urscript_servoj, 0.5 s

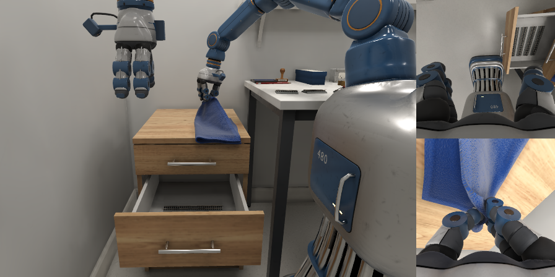R joints 60 45 12 68 -12 47 -76, 413 -626 406, 22 5 -97, 86 46 21, 0, tips 0 -12 116, 16 7 119, -16 9 120. L joints -29 52 -14 75 -9 61 115, 543 -6 520, 0 0 -100, 0 -100 0, 115, tips 0 72 116, 15 -71 117, -15 -71 117. Torso joints 26. Camera 436 484 563, -3 -96 -29, -100 3 0
servoj([1.0413, 0.7795, 0.2159, 1.1854, -0.2130, 0.8234, -1.3223]) # right
rq_move(255) # right
set_thumb([0.000, -0.012, 0.116]) # right
set_index([0.016, 0.007, 0.119]) # right
set_middle([-0.016, 0.009, 0.120]) # right
servoj([-0.5117, 0.9129, -0.2366, 1.3122, -0.1615, 1.0605, 2.0119]) # left
rq_move(0) # left
set_thumb([0.000, 0.072, 0.116]) # left
set_index([0.015, -0.071, 0.117]) # left
set_middle([-0.015, -0.071, 0.117]) # left
set_torso([0.026])

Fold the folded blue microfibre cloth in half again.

servoj([1.3153, 0.9161, 0.4110, 1.0568, -0.1242, 0.9004, -1.8130]) # right
rq_move(254) # right
set_thumb([0.000, 0.001, 0.108]) # right
set_index([0.015, -0.002, 0.114]) # right
set_middle([-0.015, -0.001, 0.114]) # right
servoj([-0.5119, 0.9121, -0.2368, 1.3136, -0.1617, 1.0593, 2.0120]) # left
